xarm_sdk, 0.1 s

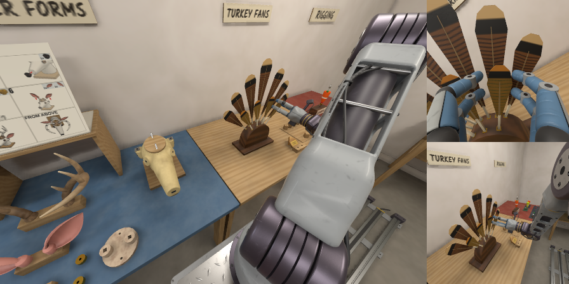R 711 -522 235, 100 -1 1, -1 -84 -54, 50, tips 18 -33 147, 18 33 147, -18 32 147, -18 -32 146. Base. Camera 276 147 590, 65 -38 -65, -51 -86 0
arm.set_servo_cartesian([711.5, -522.1, 234.5, -89.4, -57.2, -91.2])
arm.set_gripper_position(334)
arm.move_thumb(18.2, -32.8, 146.6)
arm.move_index(18.4, 32.7, 146.6)
arm.move_middle(-18.4, 32.4, 147.0)
arm.move_ring(-18.4, -32.4, 146.4)
base.move(0.0, 0.0, 0.0)

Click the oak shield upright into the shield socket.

arm.set_servo_cartesian([710.1, -522.5, 234.6, -89.4, -57.2, -91.3])
arm.set_gripper_position(336)
arm.move_thumb(18.2, -32.4, 146.6)
arm.move_index(18.4, 32.5, 146.6)
arm.move_middle(-18.4, 32.1, 147.0)
arm.move_ring(-18.4, -32.2, 146.4)
base.move(0.0, 0.1, 0.0)
